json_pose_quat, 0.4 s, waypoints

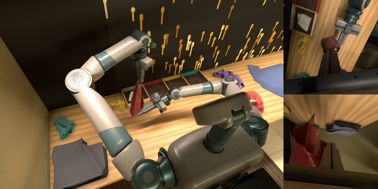R 518 94 192, 0 94 -34, -100 0 0, 2. L 579 57 413, 0 0 -100, -91 -42 0, 2. Base. Camera -118 326 1097, 63 -25 -73, -37 -93 -1
{"right": {"position": [0.518, 0.094, 0.192], "rotation": [0.406, -0.579, 0.580, 0.404], "gripper": 0.002}, "left": {"position": [0.579, 0.057, 0.413], "rotation": [0.001, 0.841, -0.540, 0.001], "gripper": 0.002}, "base": [0.000, 0.000, 0.000]}

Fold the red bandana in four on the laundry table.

{"right": {"position": [0.516, 0.075, 0.189], "rotation": [0.392, -0.588, 0.590, 0.391], "gripper": 0.000}, "left": {"position": [0.578, 0.059, 0.410], "rotation": [0.001, 0.876, -0.482, 0.001], "gripper": 0.005}}
